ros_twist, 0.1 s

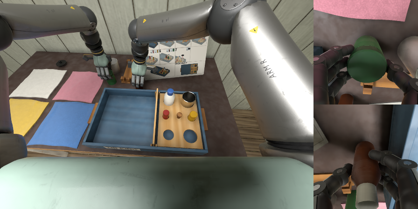R 590 110 873, 1 17 -99, -100 5 0, 40, tips 0 -29 145, 23 14 146, 0 28 146, -23 20 147. L 653 302 873, 0 0 -100, 100 -6 0, 53, tips 0 37 144, 23 -27 147, 0 -33 146, -23 -22 146. Base. Head 0 58. Camera 125 2 1366, 52 0 -85, 0 -100 0

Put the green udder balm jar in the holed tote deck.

right_twist: {linear: {x: 0.001, y: 0.000, z: 0.025}, angular: {x: 0.00, y: 0.00, z: 0.00}}
right_gripper: {position: 0.025}
right_thumb: {thumb_x: 0.000, thumb_y: 0.000, thumb_z: 0.000}
right_index: {index_x: 0.000, index_y: 0.000, index_z: 0.000}
right_middle: {middle_x: 0.000, middle_y: 0.000, middle_z: 0.000}
right_ring: {ring_x: 0.000, ring_y: 0.000, ring_z: 0.000}
left_twist: {linear: {x: 0.003, y: 0.000, z: 0.025}, angular: {x: 0.00, y: 0.00, z: 0.00}}
left_gripper: {position: 0.038}
left_thumb: {thumb_x: 0.000, thumb_y: 0.000, thumb_z: 0.000}
left_index: {index_x: 0.000, index_y: 0.000, index_z: 0.000}
left_middle: {middle_x: 0.000, middle_y: 0.000, middle_z: 0.000}
left_ring: {ring_x: 0.000, ring_y: 0.000, ring_z: 0.000}
cmd_vel: {linear: {x: 0.000, y: 0.000}, angular: {z: 0.00}}
head: {pan: 0.00, tilt: 0.00}
